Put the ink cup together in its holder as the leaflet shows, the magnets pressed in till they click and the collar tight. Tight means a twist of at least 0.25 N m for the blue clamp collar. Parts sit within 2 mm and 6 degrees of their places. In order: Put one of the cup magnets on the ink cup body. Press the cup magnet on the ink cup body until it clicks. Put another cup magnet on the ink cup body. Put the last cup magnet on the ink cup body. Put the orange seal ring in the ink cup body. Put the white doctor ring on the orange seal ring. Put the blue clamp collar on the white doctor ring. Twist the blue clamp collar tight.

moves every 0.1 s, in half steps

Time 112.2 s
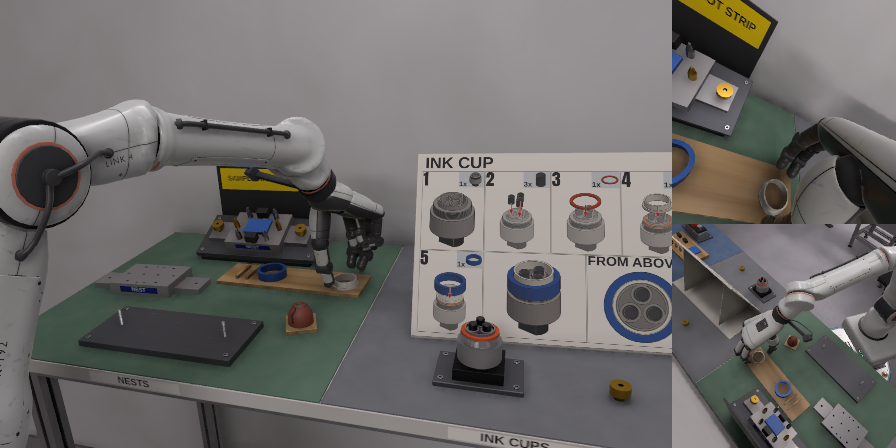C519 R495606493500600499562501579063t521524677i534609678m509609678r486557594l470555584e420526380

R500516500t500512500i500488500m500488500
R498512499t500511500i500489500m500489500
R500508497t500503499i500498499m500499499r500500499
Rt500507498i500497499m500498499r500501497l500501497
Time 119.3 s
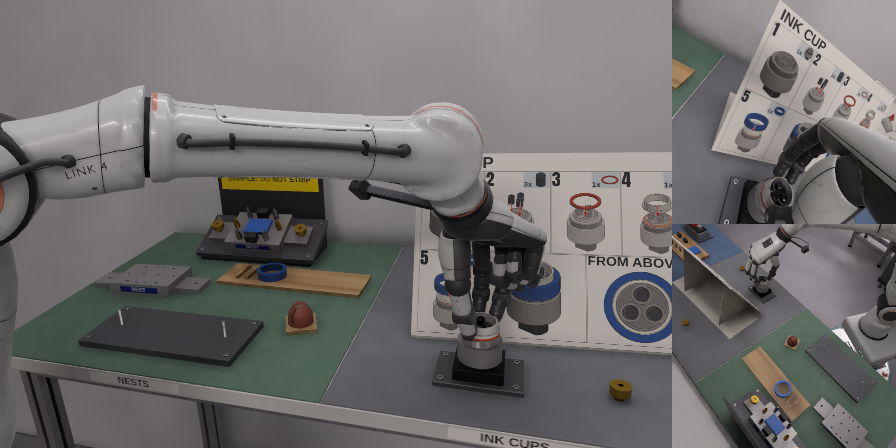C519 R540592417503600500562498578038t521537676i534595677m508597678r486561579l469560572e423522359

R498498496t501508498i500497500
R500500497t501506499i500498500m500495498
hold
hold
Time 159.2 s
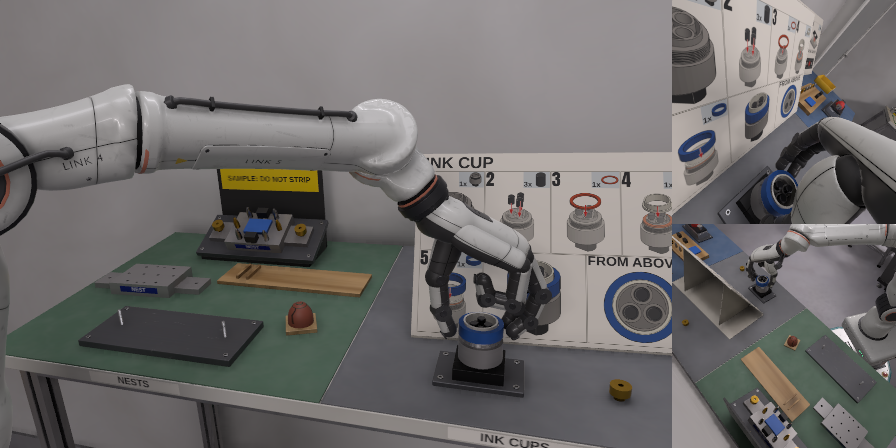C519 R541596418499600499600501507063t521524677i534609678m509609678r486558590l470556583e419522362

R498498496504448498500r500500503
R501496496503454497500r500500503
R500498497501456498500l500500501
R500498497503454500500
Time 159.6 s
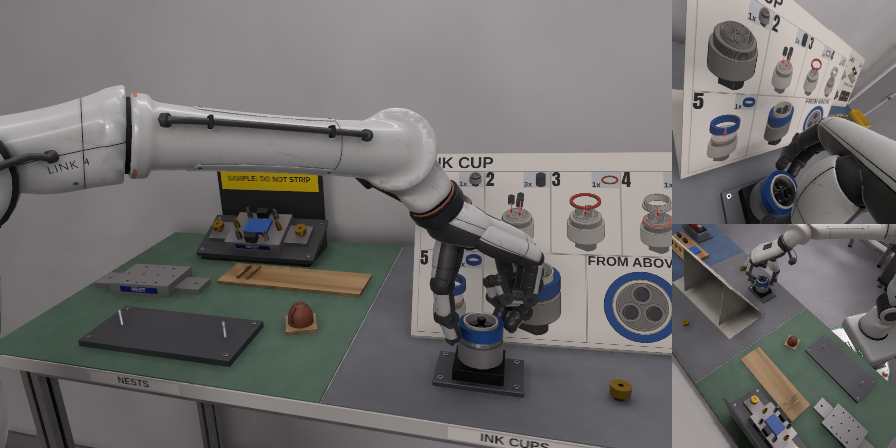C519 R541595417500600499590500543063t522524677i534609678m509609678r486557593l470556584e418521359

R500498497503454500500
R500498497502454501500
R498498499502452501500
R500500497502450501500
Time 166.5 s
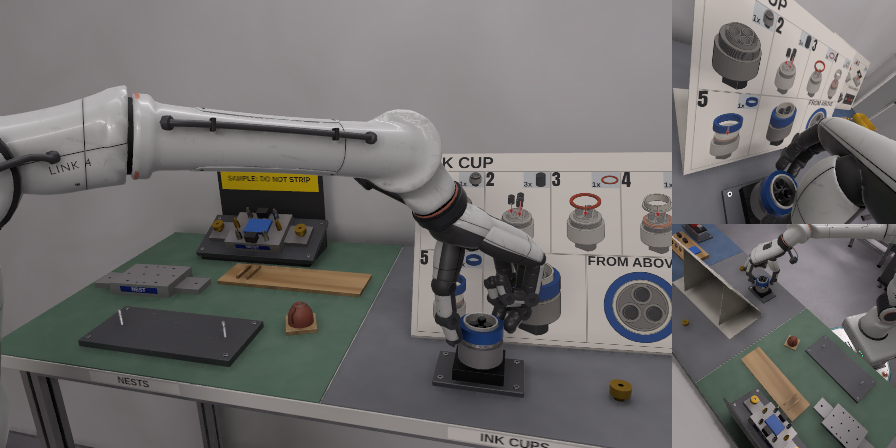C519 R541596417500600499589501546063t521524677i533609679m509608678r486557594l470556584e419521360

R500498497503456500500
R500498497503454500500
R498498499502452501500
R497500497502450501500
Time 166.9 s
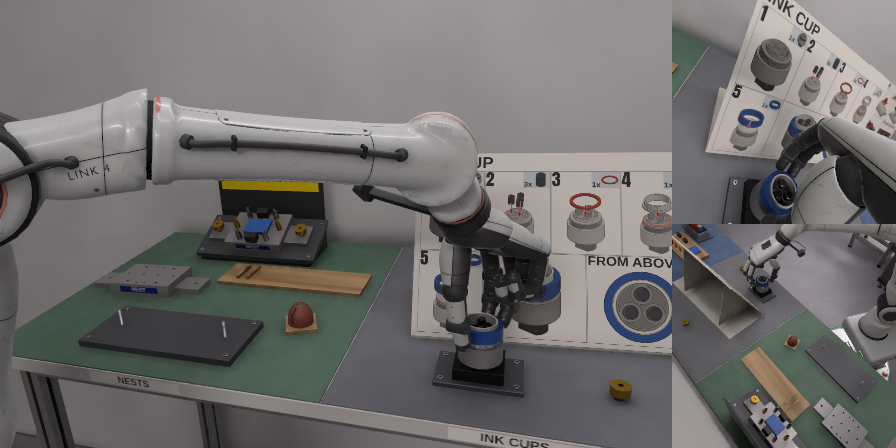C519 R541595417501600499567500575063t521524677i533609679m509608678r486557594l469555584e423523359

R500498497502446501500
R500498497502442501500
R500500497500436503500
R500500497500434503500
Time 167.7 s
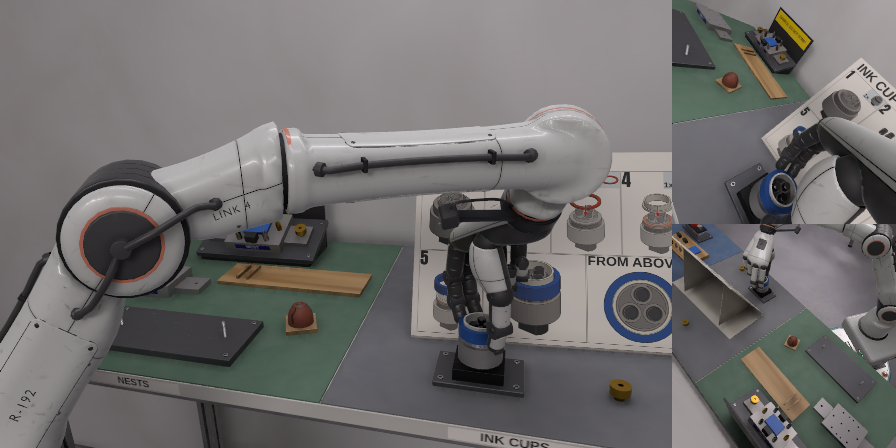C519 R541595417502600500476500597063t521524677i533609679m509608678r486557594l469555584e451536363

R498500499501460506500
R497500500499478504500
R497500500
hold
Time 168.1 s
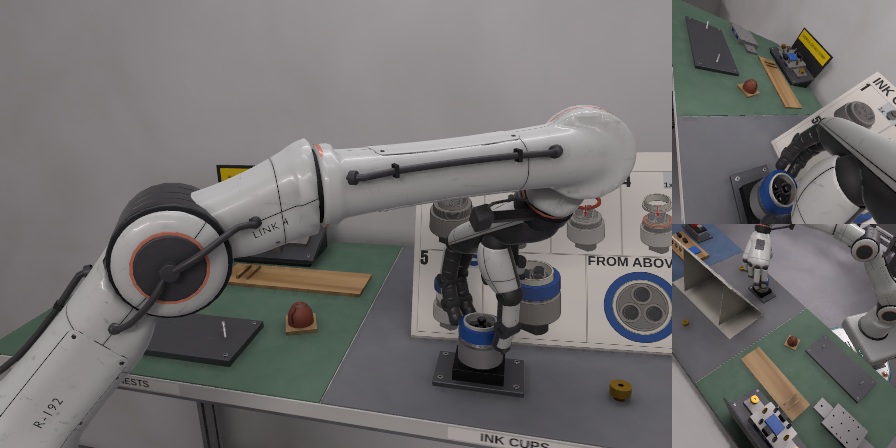C519 R541595417501600500462500593063t521524677i533609679m509608678r486557594l469555584e458542365

hold
R498498499500502500500t500503500i500497500m500497500
R498498499500504500500t500505500i500494500m500494500
R498498499500508500500t500505500i500494500
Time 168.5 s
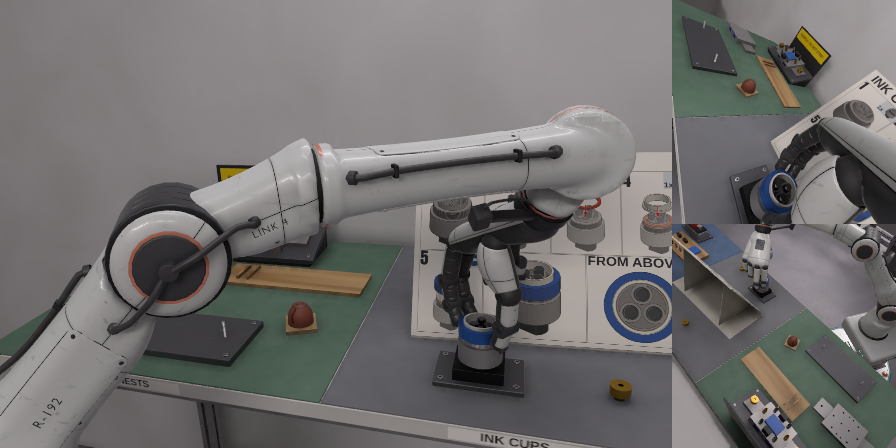C519 R541595417500600500464500593057t521527677i533606679m509605678r486557594l469555584e458542365

R498498499500516500500t500505500i500495500m500499500
R497498497500532500500t500505499i500496499m500497499r500500499
R496498499501548498500t501515497i499492498m500491497r500500496l501501497
R497498500501564498500t503523495i499488497m500487496l501501496
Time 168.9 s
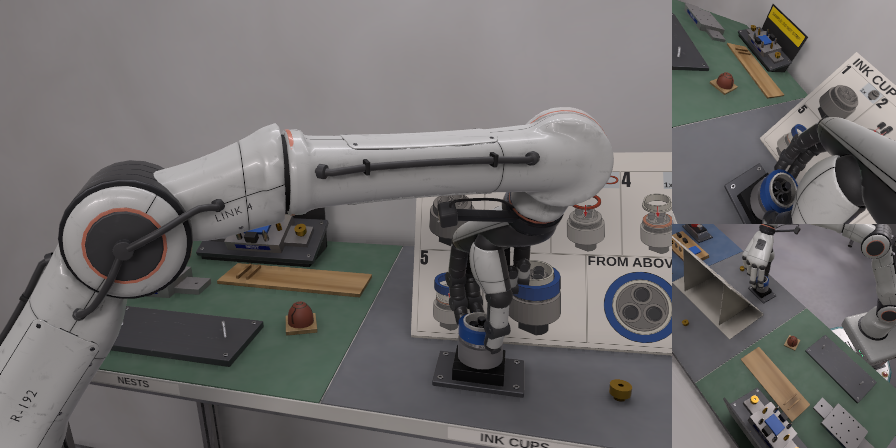C519 R541595417499600500491500600052t520530676i534602678m509604678r486557591l470556582e451536363

R497496500501574498500t503521496m500489497r500500496
R497496500501576496500t503520496i499490498r500500496l501501496
R496496499501572496500t503518496m500491497r500500496
R496496499501566496500t503517497i498492499m500491498r500501496l501501497
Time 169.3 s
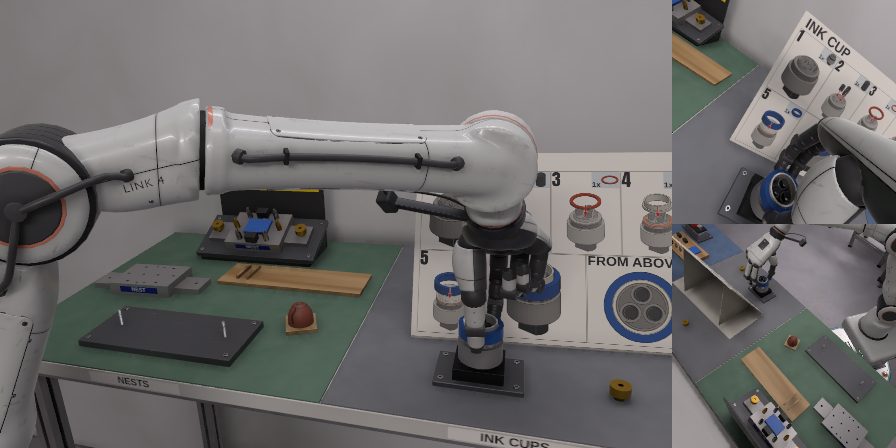C519 R541596417498600500545501589051t521530676i534602678m509603678r486557586l470557578e434526360

R497496500501564496500t503516497m500492498r499501496l500501497
R497496500501560496500r499501496l500501497
R496496502500556497500t502515497r499501496l500501497
R496496502498550496500i499492498l500501497
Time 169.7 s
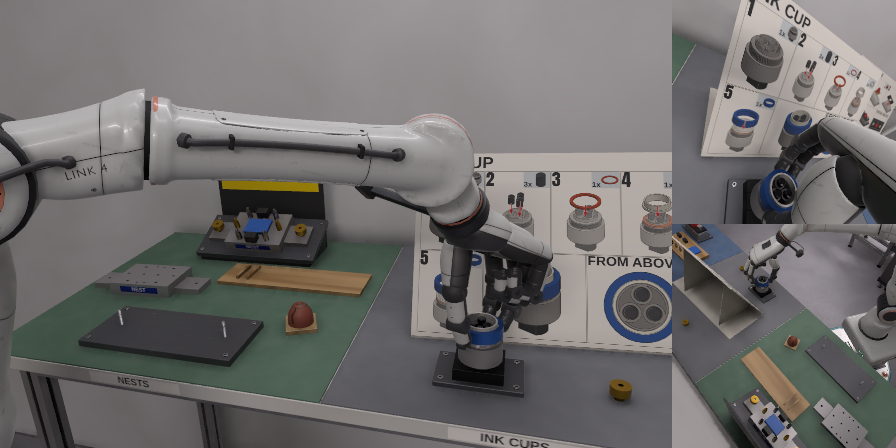C519 R541596417499600501579501561052t521530676i533602678m509603678r486558582l469559574e423522359

R499496502498548496500t502514498m499493498r500502498
R499496502500548497500
R499496502498548499500
R499498502498548499500t502515497m500493498r499502499
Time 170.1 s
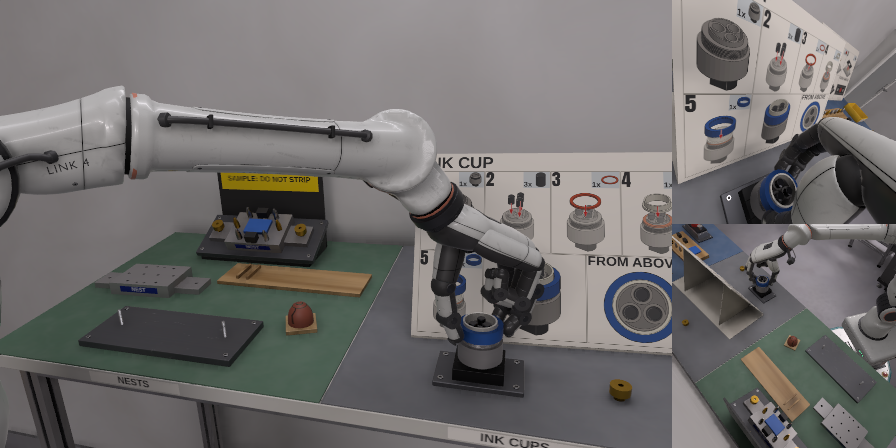C519 R541596417499600501594501533052t521529677i534602678m508603678r486560580l469559572e418521360

R499498502498552499500
R499498502498560499500
R499498502498566499500
R500496500498580499500t502516497m500492498
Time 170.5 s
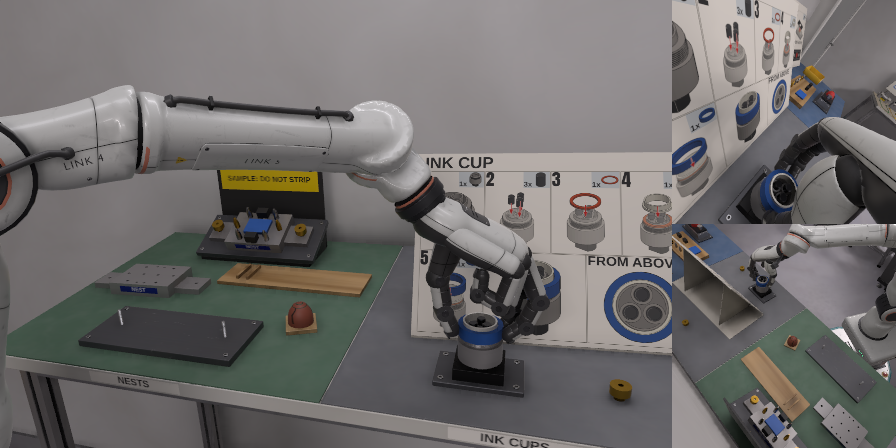C519 R541596417500600502598501482052t521529676i534602678m508603678r485561580l469559572e419522363

R502496501497590500500
R502496501497592500500
R502498501497586500500
R500498500496570502500
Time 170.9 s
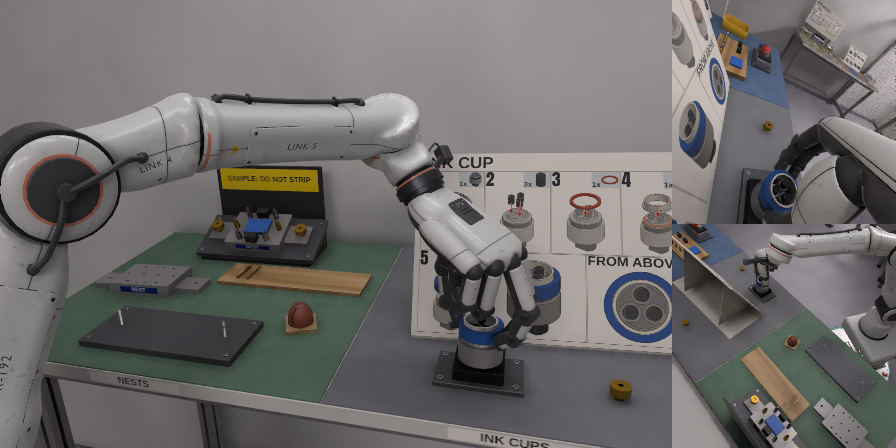C519 R541596417501600502567501426052t521529676i533602678m508603678r485561580l469559572e430527374

R500498500496550502500
R500498500497526500500
R500498500499508502500
hold
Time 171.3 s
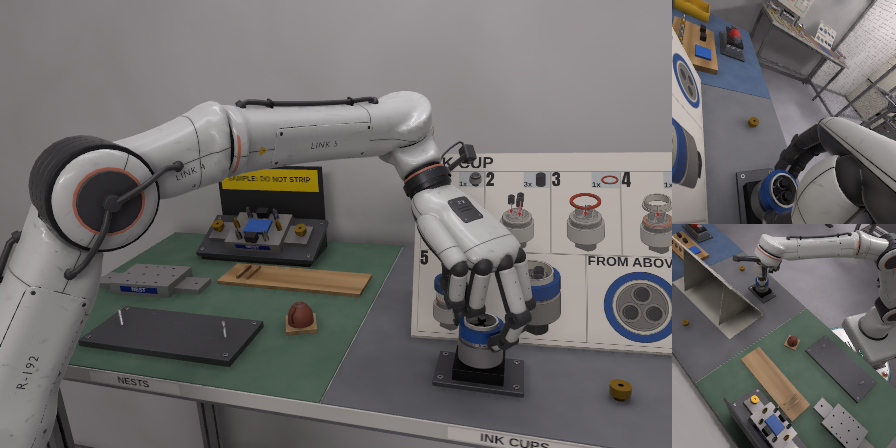C519 R542596417500600500553500415052t521529676i533602678m508603678r485561580l469559572e437532380

hold
Rt501509499i499495499m500496499
R498496499500498500500t500501500i500499500m500499500
R498496499500494500500t500499500i500501500m500501500
R498498499500490500500t500499500i500502500m500502500
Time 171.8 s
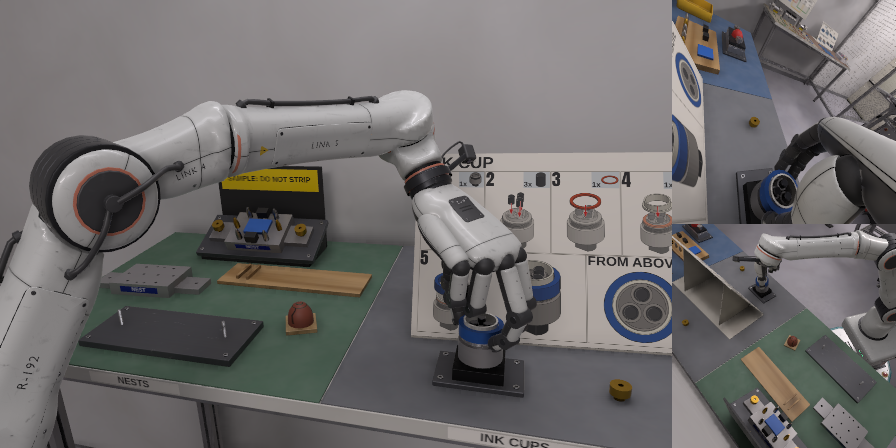C519 R542596417500600500555500416054t521528677i534603678m508604678r485561580l469559572e437532380

R498498499500476500500t500499500i500502500m500502500
R498498499500458500500t500498500i500503500m500503500
R497496497501438498500t500497500i500503500m500503500
R497498497501422498500
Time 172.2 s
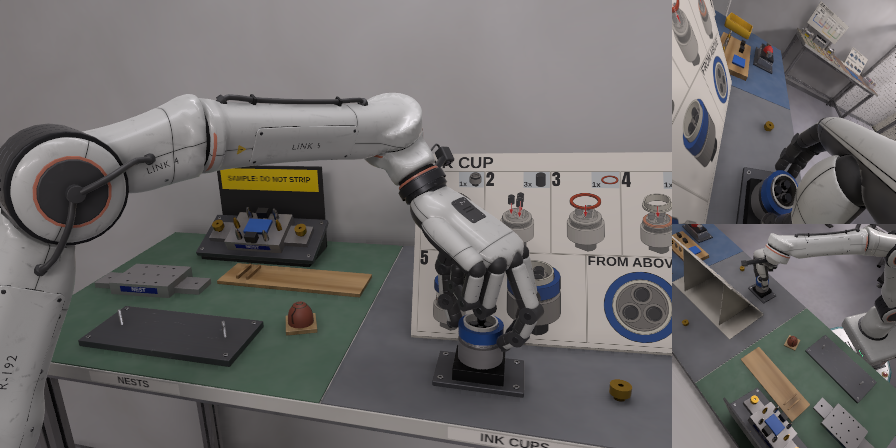C519 R542596417499600499577500437060t521525677i534607678m508607678r485561580l469559572e430527374

R497496497501414498500i500502500r500497504l501498505
R496496499501414498500r501496505l500498505
R497496497503422497500r501498509l500498508
R497496497504432498500m501500500r501499507
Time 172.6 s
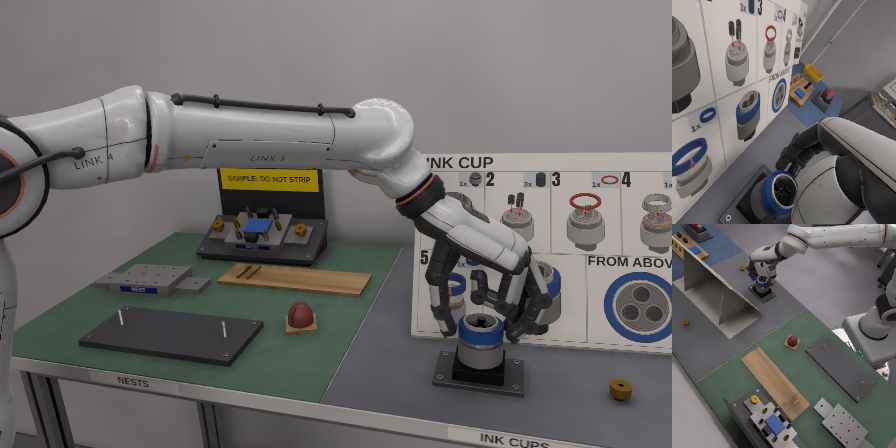C519 R541596417499600498600501495063t521524677i534608678m508608678r486557586l469557578e420522363

R497496497504442498500r500500506l500501504
R498498496504450498500l501500502
R498498496504452498500r499500503l501500502
R500498497503454500500
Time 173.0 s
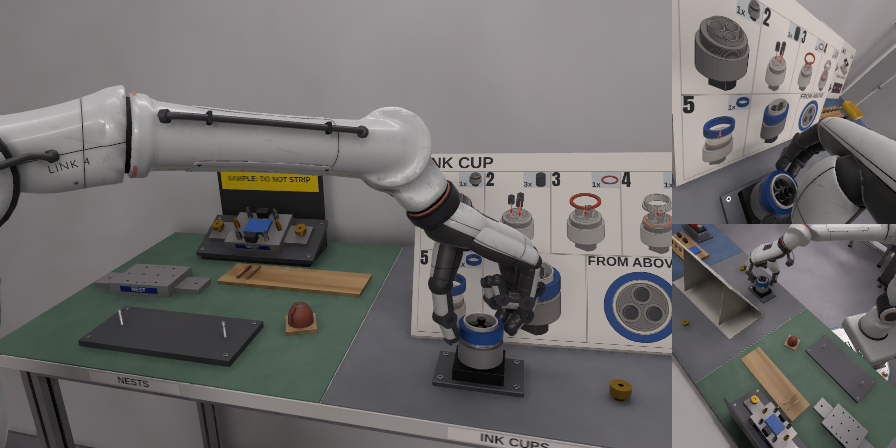C519 R541596417500600499594500535063t521524677i534608678m509608678r486557592l469557583e418521360

R500498497503456500500l500499501
R500498497503456500500l500499501
R498498499502454501500l501499501
R498498499502450501500
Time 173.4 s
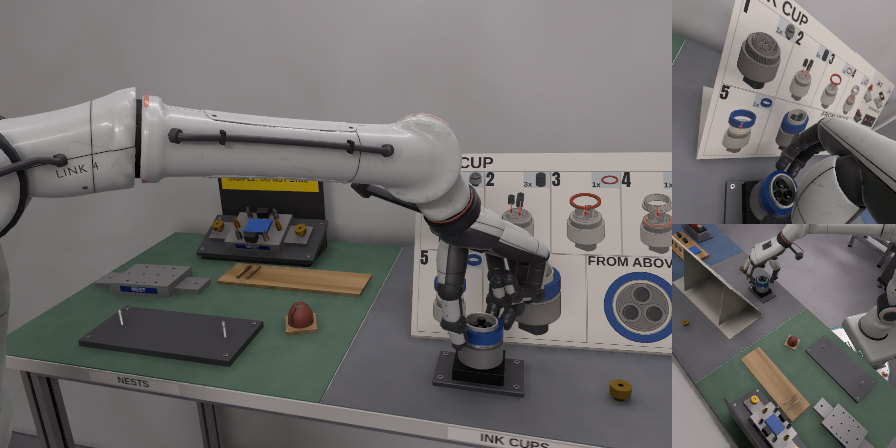C519 R541595417500600499576500564063t521524677i534608678m509608678r486557594l469556584e421522359

R498500499502448501500
R498498496502446501500
R500500497502442501500
R498500499500438503500
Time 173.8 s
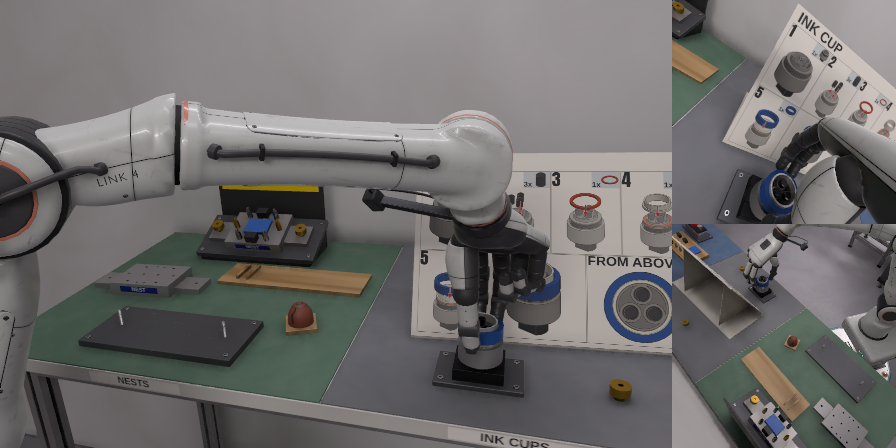C519 R541595417501600499544500590063t521524677i534608678m509608678r486557594l470555584e431525360

R498500499500432503500
R498500499502428504500
R500500497501430506500
R500500497499432504500
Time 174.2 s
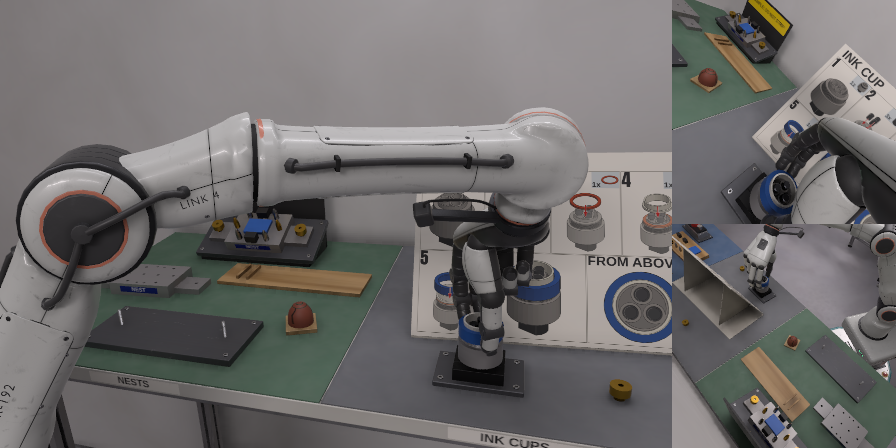C519 R541595417502600500500500600063t521524677i534609678m509608678r486557594l470555584e447533362

R498500499499444504500
R497500500499462504500
R497500500499480504500
hold
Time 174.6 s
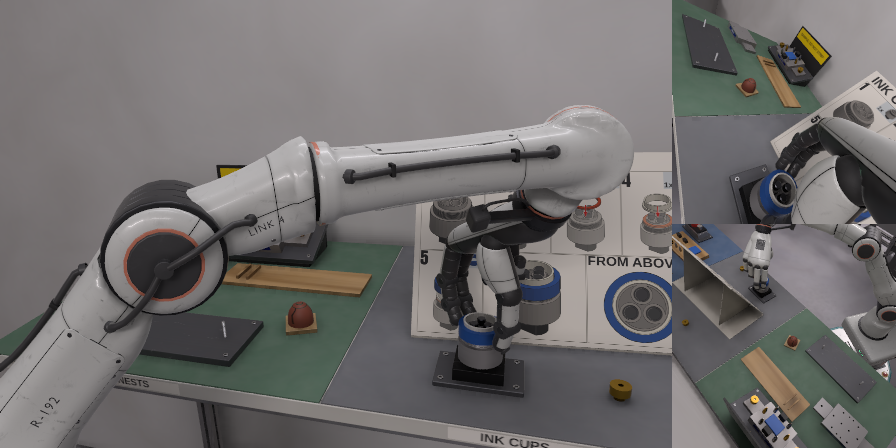C519 R541595417501600500463500593063t521524677i534609678m509608678r486557594l470555584e458542365

hold
hold
R498496499500502500500t501503500i500497500m500497500
R498498499500504500500t501505500i500495500m500495500
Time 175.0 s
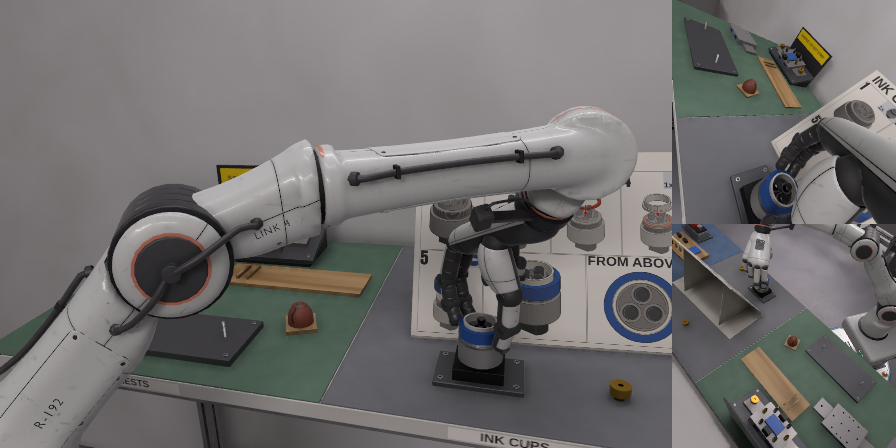C519 R541595417500600500463500593061t521525677i534608678m509608678r486557594l470555584e458542365

R498498499500508500500t500505500i500495500m500495500
R497498500500514500500t500504500i500495500m500495500
R496498499501530498500t500505499i500498499m500497499
R497498497501548498500t502517497i499493498m499492497r500500496l500501497
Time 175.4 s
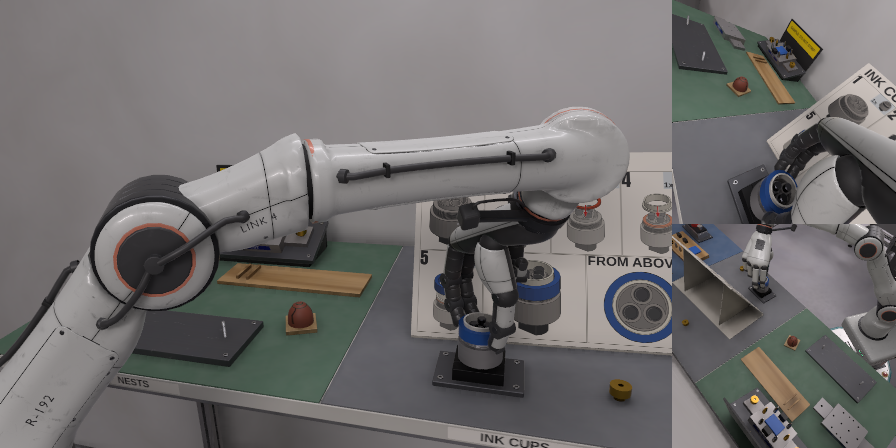C519 R541595417499600500475500597054t521528677i534603678m509604678r486557594l470555584e454539364

R498498499501564498500t503528494i499488498m499488496l501500496
R497496500500574497500m499487496r500500496l501501496
R497496500501574496500t502526494i498487498m500486496r500500496l501501496
R497496500501572496500t502524495m500487497r500501496
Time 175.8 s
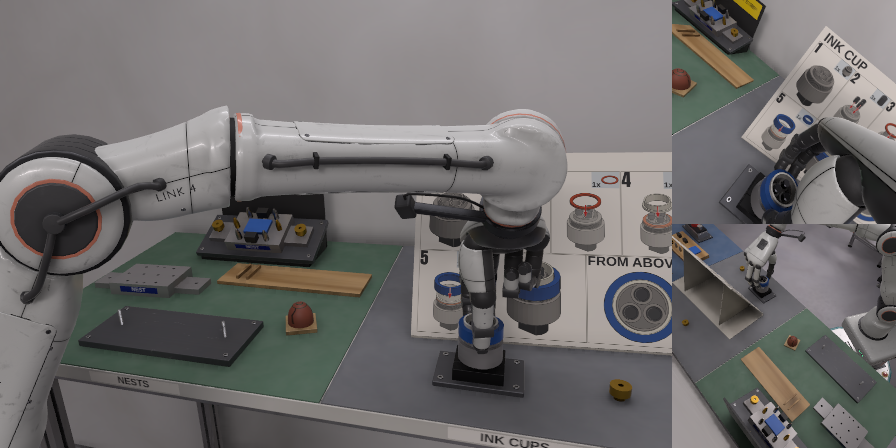C519 R541596417498600500527501596051t522530676i534603678m509603678r486557588l470557579e438528360

R497496500501568496500t502523495i498489498m500488497r500501496l500501497
R497496500501564496500t501521496m500489497r500501496l500501497
R497496500501558496500t501520496i499490498m500490497r500501496l500501497
R497496500498554496500t501519496i499491498r500501496l500501497
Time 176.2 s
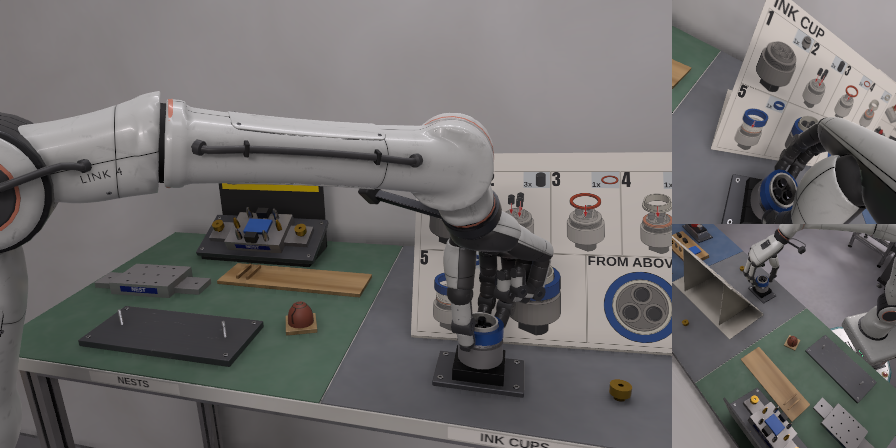C519 R541596417499600501569500573052t521530676i533603678m509603678r486558583l469558575e424523359

R499496502498550496500t501518497m500491498l500501497
R499496502500550497500t501517497i499492499r499502498
R499498502500548497500
R499498502498548499500t502517497r499502499
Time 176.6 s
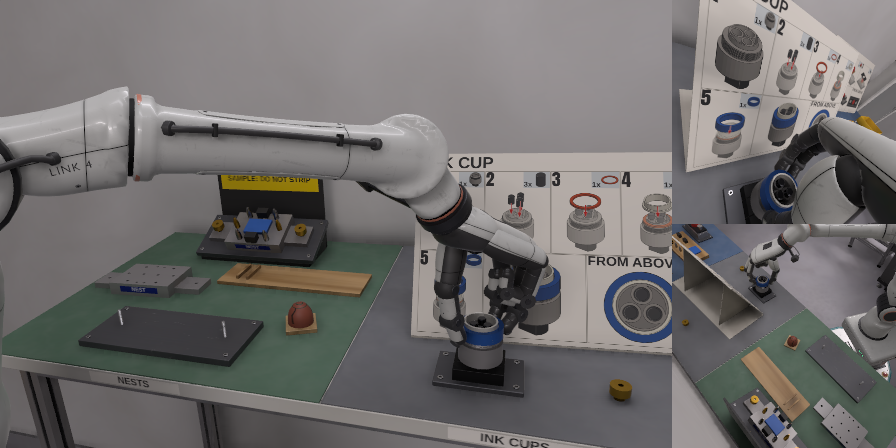C519 R541596417499600501591500542052t521529677i534603678m509603678r486560580l469559572e418521359

R499498502498550499500t502516497
R500498500498552499500m499492497
R500498500498558499500t502515498i499493499
R500498500498568499500m500492498
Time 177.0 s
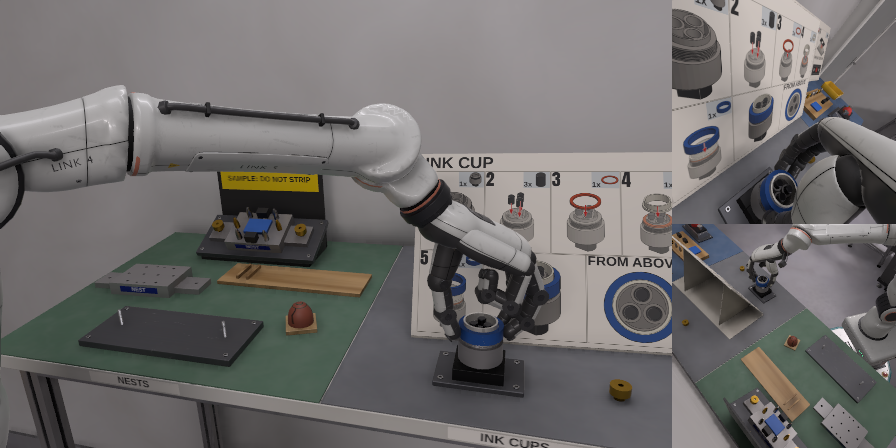C519 R541596417499600501600501503052t521529677i534603678m509603678r485561580l469559572e418522361

R500498500496580499500t502515497
R502498501496590499500
R502498501497590500500
R500498500497584500500
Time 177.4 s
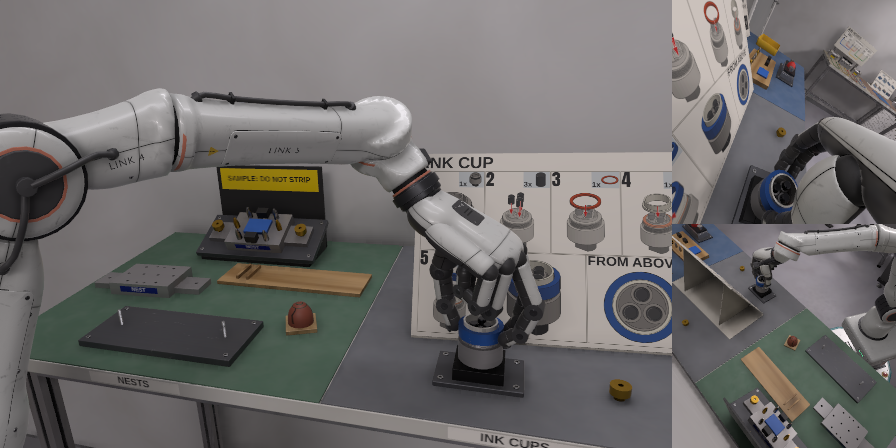C519 R541596417501600501582500442052t521529676i534603678m509603678r485561580l469559572e427526371

R500498500496568502500
R500498500497550503500
R500498500499528502500
hold
